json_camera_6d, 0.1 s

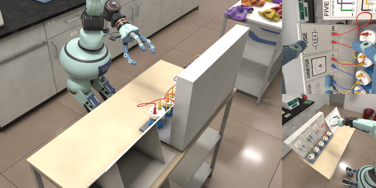R 10 -170 1244, 56 80 -23, 1 27 96, 93, tips 0 -55 147, 47 28 147, -47 27 147. Base. Camera 984, 2 -79 -61
{"arm": {"position": [0.010, -0.170, 1.244], "rotation": [-0.829, 0.540, -0.148, 0.006, 0.274, 0.962], "gripper": 0.093, "thumb": [0.000, -0.055, 0.147], "index": [0.047, 0.028, 0.147], "middle": [-0.047, 0.027, 0.147]}, "base": [0.000, 0.000, 0.000]}

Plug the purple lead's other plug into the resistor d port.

{"arm": {"position": [-0.028, -0.160, 1.228], "rotation": [-0.861, 0.497, -0.108, 0.041, 0.279, 0.959], "gripper": 0.115, "thumb": [0.000, -0.070, 0.147], "index": [0.060, 0.035, 0.147], "middle": [-0.061, 0.035, 0.147]}, "base": [0.000, 0.000, 0.000]}
